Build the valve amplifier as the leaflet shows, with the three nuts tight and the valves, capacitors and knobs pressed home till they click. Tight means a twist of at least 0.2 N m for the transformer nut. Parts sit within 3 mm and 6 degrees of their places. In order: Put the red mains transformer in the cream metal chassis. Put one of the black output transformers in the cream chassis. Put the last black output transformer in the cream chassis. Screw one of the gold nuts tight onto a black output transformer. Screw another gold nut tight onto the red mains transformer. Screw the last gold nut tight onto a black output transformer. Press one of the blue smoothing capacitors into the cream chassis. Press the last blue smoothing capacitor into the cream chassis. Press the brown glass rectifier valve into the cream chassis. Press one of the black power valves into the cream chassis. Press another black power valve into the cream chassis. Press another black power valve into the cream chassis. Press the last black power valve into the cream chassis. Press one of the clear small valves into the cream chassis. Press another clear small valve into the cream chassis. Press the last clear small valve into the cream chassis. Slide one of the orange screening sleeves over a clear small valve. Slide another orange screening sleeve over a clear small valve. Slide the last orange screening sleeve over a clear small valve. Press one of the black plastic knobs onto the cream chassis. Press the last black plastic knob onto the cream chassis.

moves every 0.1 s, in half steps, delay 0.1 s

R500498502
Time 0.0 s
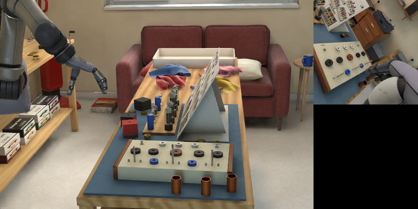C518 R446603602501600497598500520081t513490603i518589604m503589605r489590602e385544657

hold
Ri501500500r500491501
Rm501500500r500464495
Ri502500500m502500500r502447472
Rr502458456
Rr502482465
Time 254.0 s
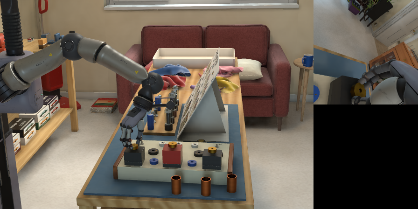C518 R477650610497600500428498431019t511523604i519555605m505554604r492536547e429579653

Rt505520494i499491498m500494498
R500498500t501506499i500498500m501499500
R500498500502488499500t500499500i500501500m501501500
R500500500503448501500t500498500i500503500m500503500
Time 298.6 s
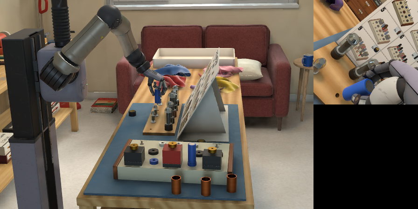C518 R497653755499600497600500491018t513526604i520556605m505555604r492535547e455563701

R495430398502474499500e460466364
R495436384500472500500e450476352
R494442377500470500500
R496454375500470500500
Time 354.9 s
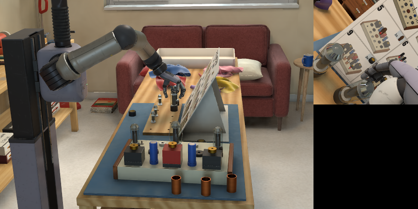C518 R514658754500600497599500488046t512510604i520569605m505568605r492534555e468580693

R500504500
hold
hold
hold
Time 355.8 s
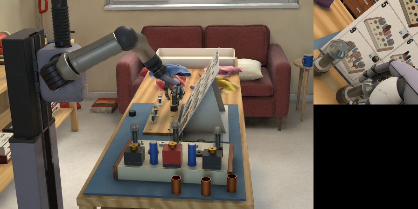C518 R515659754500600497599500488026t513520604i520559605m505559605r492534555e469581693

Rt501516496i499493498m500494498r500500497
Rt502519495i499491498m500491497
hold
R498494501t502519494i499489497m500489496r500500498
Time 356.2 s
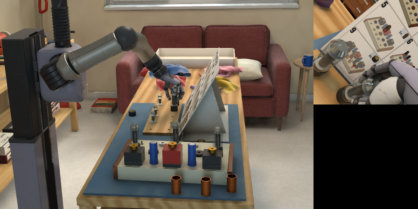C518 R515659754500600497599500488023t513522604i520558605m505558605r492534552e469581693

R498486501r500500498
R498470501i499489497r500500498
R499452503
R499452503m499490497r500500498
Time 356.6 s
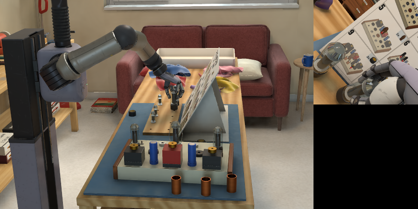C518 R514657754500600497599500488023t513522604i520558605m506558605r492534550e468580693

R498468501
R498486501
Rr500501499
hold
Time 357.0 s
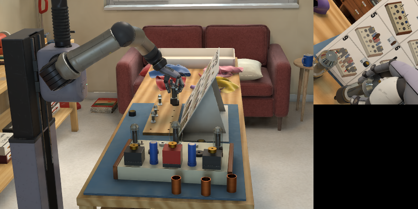C518 R514651754500600497599500488023t513522604i520557605m505558605r492534548e467577692

hold
R495472479500504500500e494490475
R491444454500510500500r500501499e482472453
R486428420500516500500e471460427
R481430399500518500500e462458413
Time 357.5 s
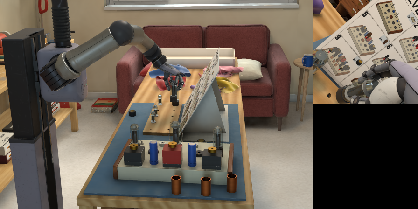C518 R514646750500600497599500485023t513522604i520557605m505558605r492535547e466575689

R479442382500520500500e457464403
R479452376498520501500e452470400
R477464370498520501500e447480400
R475474369499520503500e443490399
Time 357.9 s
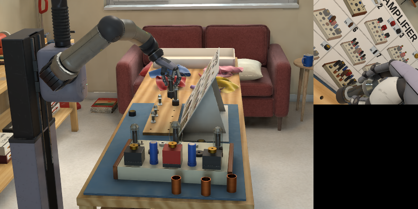C518 R510636730500600497596500474023t513522604i520557605m505558605r492536547e459569673

R475484369499520503500e441500402
R477490370499520503500e438508405
R477496370498520501500e438514409
R476500373498520501500e435522412
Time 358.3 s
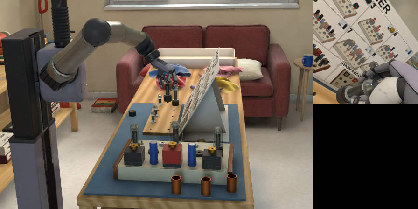C518 R506633707498600497593500462023t513522604i520557605m505558605r492536547e448568655

R476500371498520501500e429528416
R477498370498520501500e426536419
R479496368498520501500e423544422
R477496369500520500500
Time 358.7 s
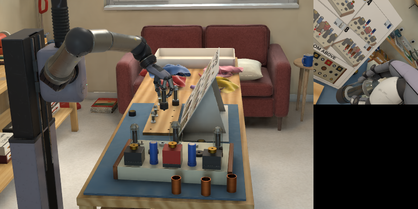C518 R502633684498600497588500452023t513522604i520557605m505558605r492536547e436573640

R477498369498520501500
R477498370498520501500
R477500370498520501500
R477500369498520501500
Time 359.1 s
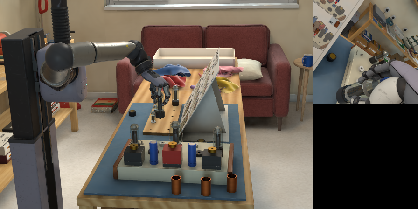C518 R498633660498600497581500442023t513522604i520557605m505558605r492536547e422582628

R475502369498520501500
R477502370498520501500e444588470
R480512378498520501500e457588479
R482526390498518501500
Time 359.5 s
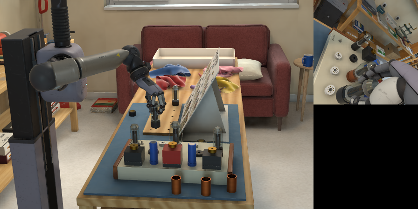C518 R494634637497600498574500433023t513522604i520557605m505558605r492536547e411596621

R487544424498512501500
R494552462498506501500
R497540491
R500520500
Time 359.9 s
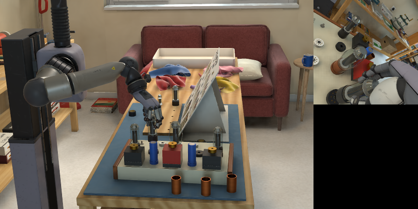C518 R492641625496600497569501428023t513522604i520557605m505558605r492536547e405607620

hold
hold
Rt502513496i498493498m500492497r500501500
hold
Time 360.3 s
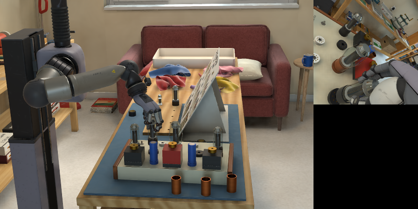C518 R492643625496600497569500428023t513522604i520557605m505558605r492536547e405608619

hold
R501498504i499493499m500493498
hold
R501498504t500515496
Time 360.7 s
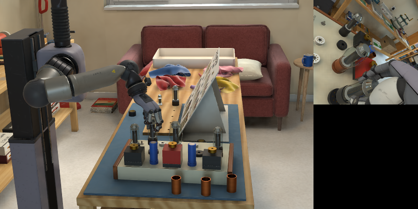C518 R492643625496600497569500428023t514521604i519558605m505557605r492537547e405608619

hold
hold
R501504502501502497500t501516496i499492498m500492497
R500510500503500495500
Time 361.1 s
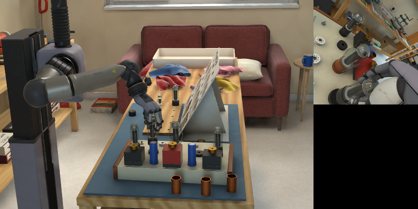C518 R492643625496600497569500428023t513522604i519558606m505557605r492537547e405608619

R498514501503500495500i499491498
R499512503t501517495m500491497
hold
Rt501518494i499491497
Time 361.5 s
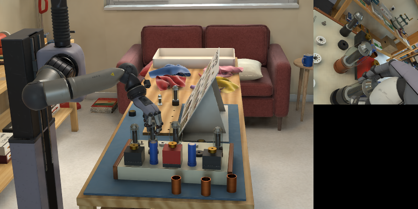C518 R492645625499600498569500428023t513522604i520557606m506557605r492537547e404610619

hold
hold
R500502500
R500504500t501515496i499493498m499492497
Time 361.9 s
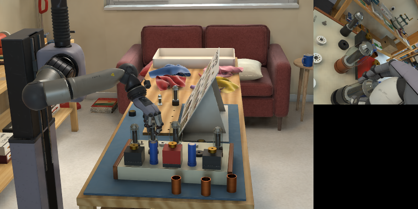C518 R492645625499600498569500428023t513522604i520557605m506557605r492537547e404610619

R500506500t500514496
R501508502m500493497
R499508503
R499510503
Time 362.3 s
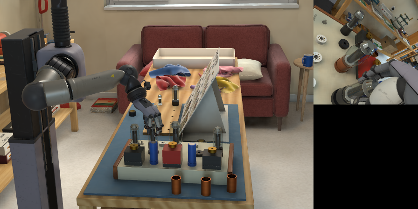C518 R492647625499600498569500428023t513522604i520557605m505557605r492537547e404610619

hold
Rt502516495m499492497
Rt502518495i499492498m499491497
R501504502t502520494i499491498m500490497
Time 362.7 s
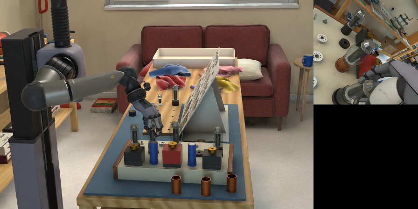C518 R492647625499600498569499428023t512522604i520557605m505557605r492537547e403611619

hold
Rt503524492i499488497m500488496
R501510502t504532486i498484495m499483493
R501518502t504533485i498483494
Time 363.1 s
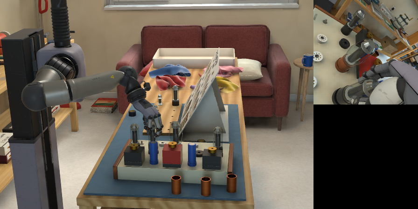C518 R492647625499600498569499428022t513522604i520557605m506557605r492537547e403611619

R501524502m499483493
R501526502t504531487i497484495
R501526502t504529488i497485495m499484493
Rt503527489i498486496m500485494
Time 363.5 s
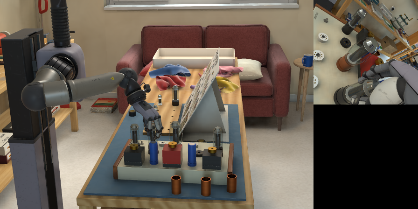C518 R492649625500600498569499428022t513523604i520557605m505557605r492537547e403611619

Rt503526490i499487496m500486495
hold
Rt503525491
R501516502m499487495
R501510502i498488497
R503504501
R503502501
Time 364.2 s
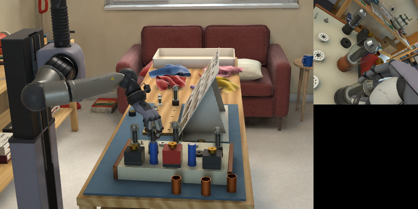C518 R492649625500600498569499428022t513522604i520557605m505557604r492537547e403611619

Rt503524492m500487496
R501504502m500488496
Rt503523492i498489497
hold
Rt502517495i499492498m500491497
Rt501506499i500497499m500497499
R501506502t500499500i500501500m500501500
Rt500498500i500502500m500502500
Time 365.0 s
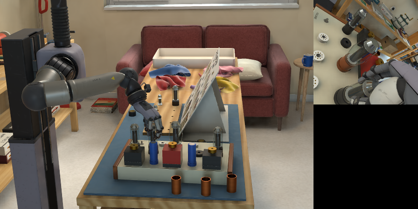C518 R492649625499600498569499428023t513521604i520557605m504557605r492537547e404611619

Rt500497500i500503500m500503500
Rt500496500i500504500m500504500
Rt500490500i500510500m500510500r500498504
R501498502m500508500r500498505
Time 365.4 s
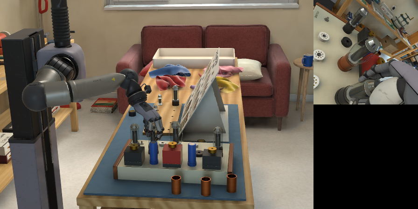C518 R493650625499600498569500428030t513518604i520560605m504561605r492537547e404611619

Rt500495500m501505500r500498506
Rr500499504
Rr500500503
R501498502r500500502
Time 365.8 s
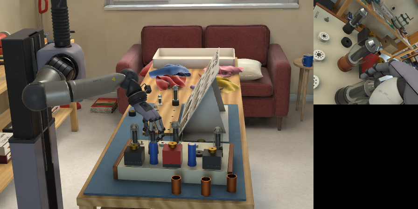C518 R493650625499600498569500428046t512510604i520569605m505568605r492534553e404610619

R501492502
R501470502
R500444506
R502418518500496500500
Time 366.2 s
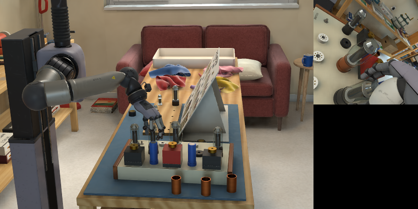C518 R493647625499600498569500428046t512510604i520569605m505568605r492534555e404610619

R504410537500492500500
R510428568500486500500
R515458601500480500500
R518482623500476500500
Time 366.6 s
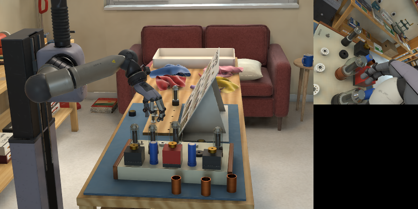C518 R494634632499600498573499431046t512510604i520569605m505568605r492534555e406604620

R519492633500474500500
R519496633500474500500
R521498632500474500500
R521500630500474500500
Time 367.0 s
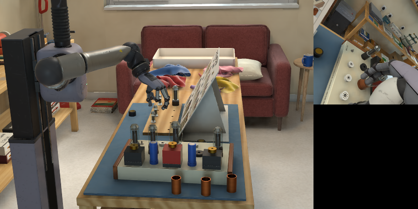C518 R497632654500600498582499443046t512510604i520569605m505568605r492534555e415592623

R521502630501474502500
R521500632501474502500e572442552
R522500634502474499500e577452559
R522500634502474499500e576458563
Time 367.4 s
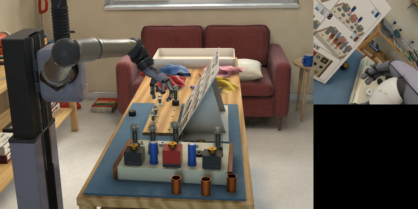C518 R501633677499600497590500457046t512510604i520569605m505568605r492534555e427579631

R521500632502474499500e574462568
R521500630500474500500e569466574
R521498630500474500500e567472579
R523498630500474500500e565478581
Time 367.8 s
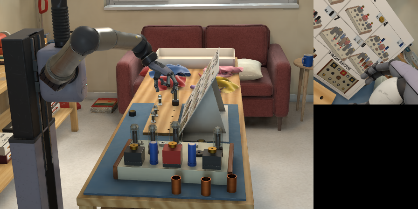C518 R505633699500600497596500471046t512510604i520569605m505568605r492534555e440572643

R523500631502474499500e562486585
R521502632502472499500e559492588
R518502633500472500500e556498591
R517498631500474500500e550502591
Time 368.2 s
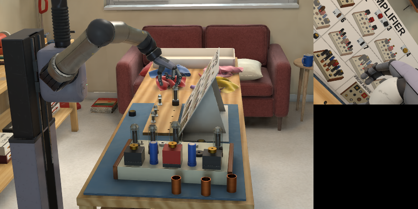C518 R509633722500600497599500487046t512510604i520569605m505568605r492534555e451569658

R518498629500474500500e546506592
R519500631502474499500e540512594
R517500631502474499500e536516595
R518500633502474499500e533522599
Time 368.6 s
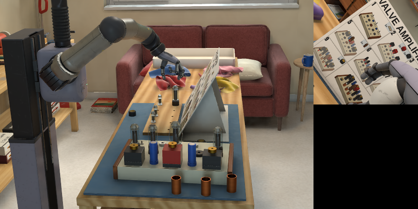C518 R513633745500600497600500502046t512510604i520569605m505568605r492534555e460570674

R516502630499474498500e527526599
R513514620499474498500e522532592
R510528604499478498500e519538580
R507542571502484499500
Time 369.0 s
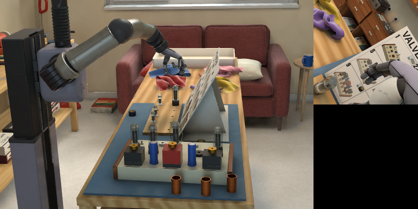C518 R516634767500600496598500518046t512510604i520569605m505568605r492534555e465574692

R505548539
R502538512502496499500
hold
R497506499
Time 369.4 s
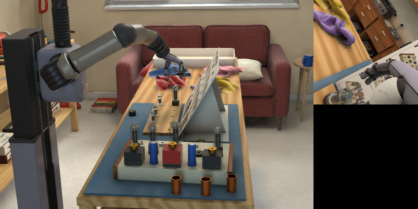C518 R517642774500600497597500523046t512510604i520569605m505568605r492534555e467579699

hold
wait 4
R497498499
hold
hold
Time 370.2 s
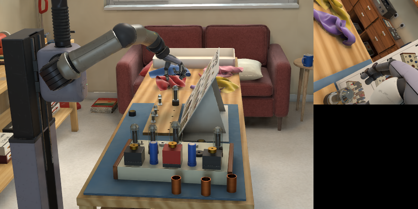C518 R516642774501600497597500523046t512510604i520569605m505568605r492534555e467580699

hold
R503522497
R507542496
R505560496
R504562499e511528509
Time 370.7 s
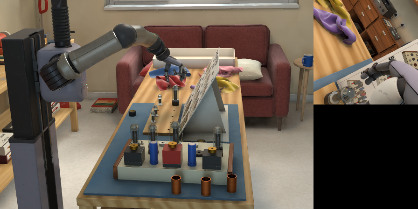C518 R517645773501600497597500523046t512510604i520569605m505568605r492534555e468581699

R500562500e511528509
R498558501e511528509
R498544501e508520510
R499528503e504514507
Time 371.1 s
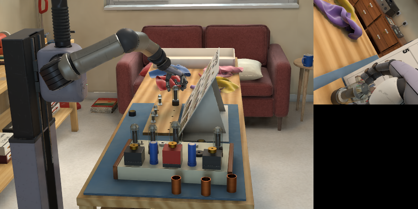C518 R518656773501600497597500523046t512510604i520569605m505568605r492534555e470585700

R499512503e502508506
Re501504502
hold
hold
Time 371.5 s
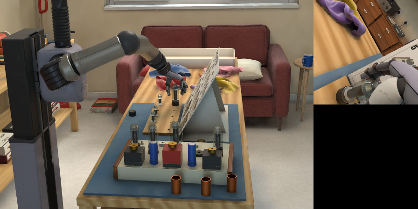C518 R517660773501600497597500523046t512510604i520569605m505568605r492534555e470587701

hold
Rt500509500i500492500m500492500
Rt500512500i500488500m500488500
Rt500512500i500488500m500488500
Rt500503500i500499500m500499500
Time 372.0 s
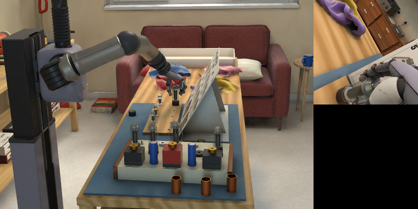C518 R517659773501600497597500523028t512519604i520560605m505559605r492534555e470587701

Rt501509498i499497499m500497499r500500498
Rt502517495i499493498m499494497
Rt502519494i499490497m499491496r500500497
Rt501519494i499489497m500489496
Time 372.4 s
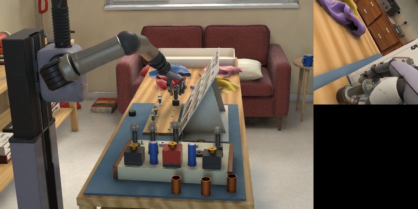C518 R517659773501600497597500523023t513523604i520558605m505558605r492534554e470587701

R498494501i499489497r500500498
R498486501m500490497r500500498
R498472501r500500498
R497454499
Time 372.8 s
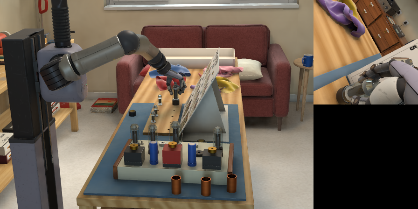C518 R517658773501600497597500523022t512522604i521557605m505557605r492534551e470587701

R498452501r500500498
hold
R498486501
Rt502519494r500501499
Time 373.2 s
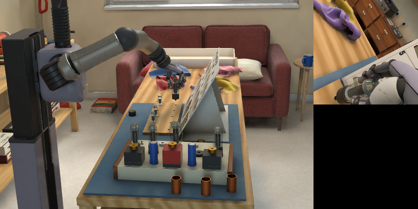C518 R517652773501600497597500523022t512522604i521557605m505557605r492534549e469583700

hold
hold
R492472477499508498500r500501499e496482480
R484446453499516498500e488462458
R475430420500524500500e478446434
